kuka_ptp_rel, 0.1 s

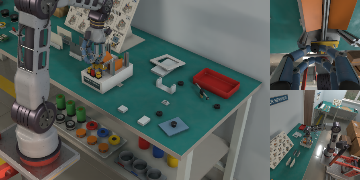R joints -8 6 113 2 77 99, 678 62 118, -26 1 -97, -4 -100 0, 19, tips 18 -17 147, 18 18 146, -18 6 143, -18 -6 143. Torso joints 156. Base. Camera -389 -1053 1100, 62 51 -59, 64 -76 2

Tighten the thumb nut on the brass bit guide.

PTP_REL {A1 0.01, A2 0.00, A3 -0.06, A4 -0.01, A5 0.05, A6 0.00}
GRIP(22.7)
SET_thumb({thumb_x 0.0, thumb_y -1.6, thumb_z 0.2})
SET_index({index_x 0.0, index_y 1.7, index_z 0.1})
SET_middle({middle_x 0.0, middle_y 2.1, middle_z 0.2})
SET_ring({ring_x 0.0, ring_y -1.8, ring_z 0.2})
